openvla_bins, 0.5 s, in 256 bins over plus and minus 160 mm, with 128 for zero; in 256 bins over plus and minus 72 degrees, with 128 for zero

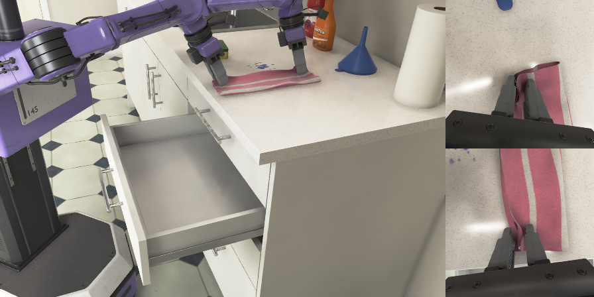R -6 -188 1094, 39 71 59, 45 41 -79, 22. L 227 -232 1177, 27 87 42, -5 45 -89, 18. Camera 1360, 3 -84 -54

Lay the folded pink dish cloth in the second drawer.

129 128 127 128 128 128 27 128 127 128 128 128 128 29
